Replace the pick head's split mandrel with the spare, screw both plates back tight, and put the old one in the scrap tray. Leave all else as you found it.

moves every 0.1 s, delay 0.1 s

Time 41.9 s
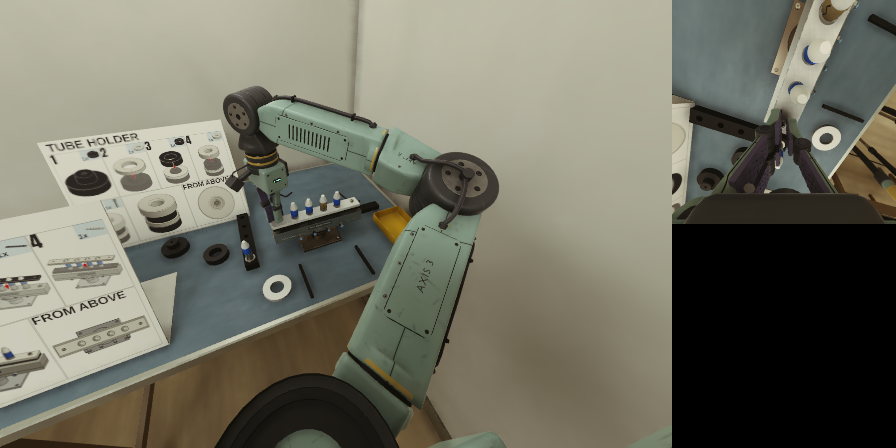C543 R466589360500600500578500437005e545545320 E484543

R501500500500438500500e499509504
R501500501499438500500e499501501
R500500501500439499500e499501501
R500500501500439499500e499498500
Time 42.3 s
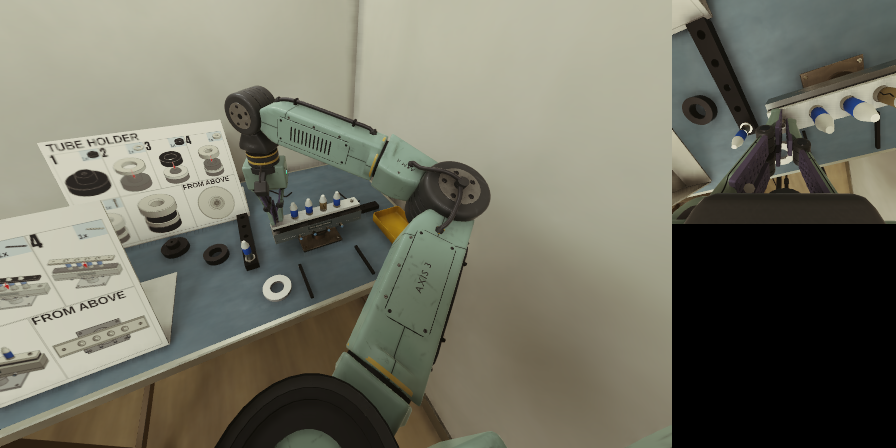C543 R466589360500600500598500521004e545549322 E484543

R500500500500439500500e499501501
R500500500500438500500e500497499
R500500500500437500500e499501501
R499500500500439500500e499498500
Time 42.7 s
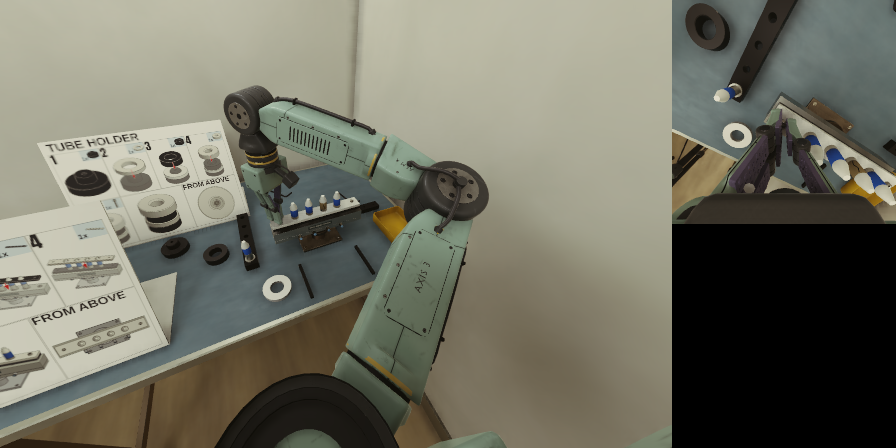C543 R466589360500600500545500589004e545549322 E484543

R499500500500438500500e499499500
R499500500500439500500e499501501
R499500499500438500500e499499500
R500500499500438500500e499502501
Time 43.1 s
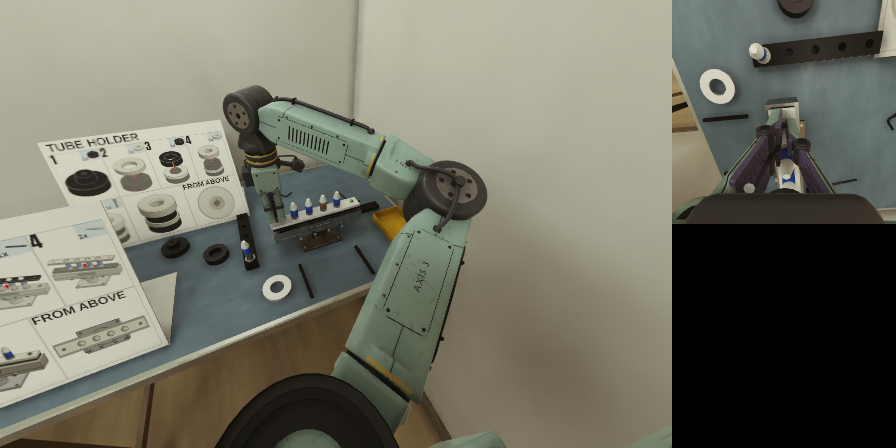C543 R465589361500600500459500591004e544549322 E484543

R500500499500437500500e500498499
R500500499500438500500e500502501
R500500499500439500500e500497499
R500500499500438500500e500500500
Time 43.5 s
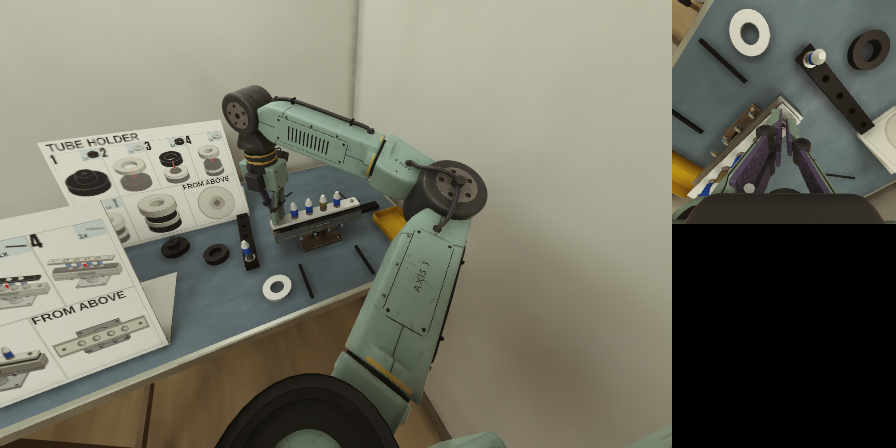C543 R465588360500600500403500525004e544549322 E484543

R500500498500439500500e500505502
R501500499500439500500e501501500
R501500499500438500500e501502500
R501499499500443500500
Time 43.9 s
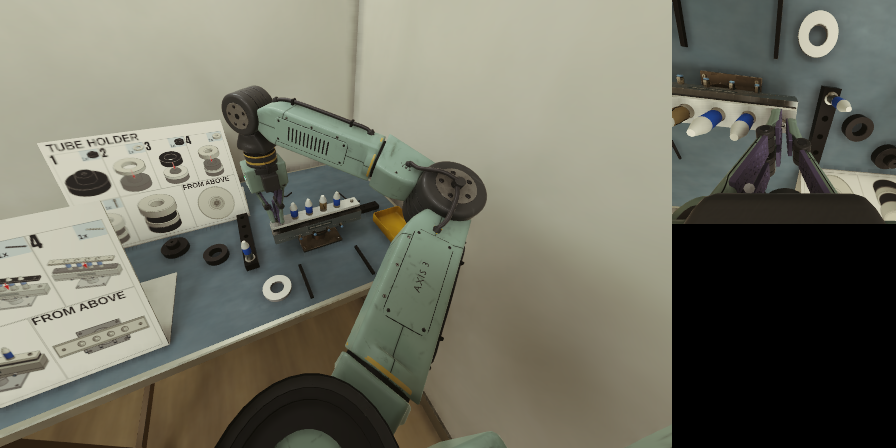C543 R465589360500600500419500441004e544549322 E484543

R500498499500462500500
R500498500500485500500
R500498500e498496500
hold
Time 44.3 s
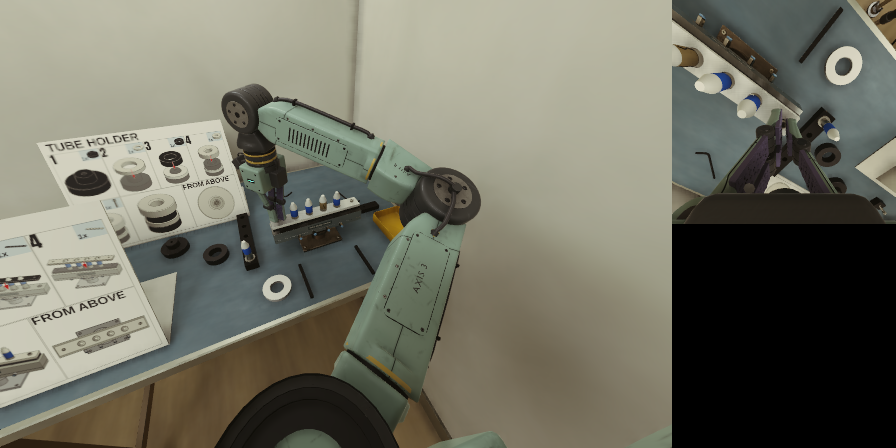C543 R465588360500600500453500412004e544553324 E484543

hold
R500501500
R500502499500500500512
hold
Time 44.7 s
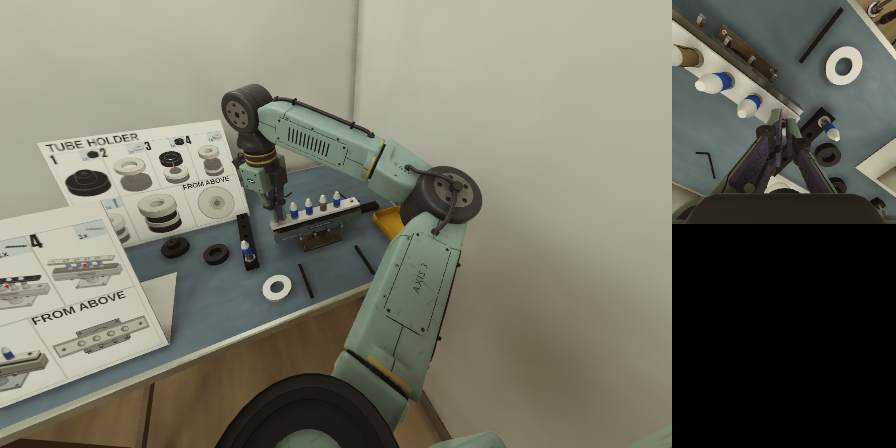C543 R465588360500600500453500412004e544552323 E484543

R500501500
hold
hold
hold
R500496500500507500500
